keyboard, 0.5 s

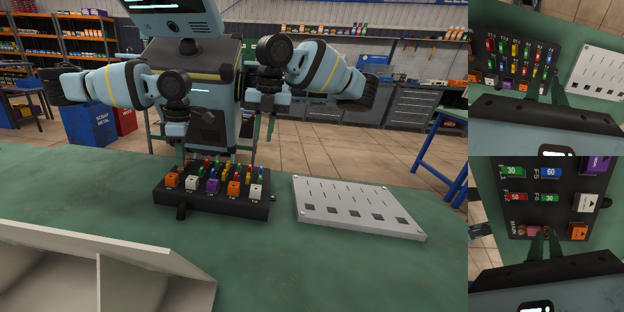R -140 286 539, 0 100 0, 10 0 -100, 12. L 91 200 538, 0 100 0, 99 0 -17, 21. Base. Camera 371, 2 44 90, 100 -6 0

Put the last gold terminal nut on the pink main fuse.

R> f3 e43 x4 L> x1
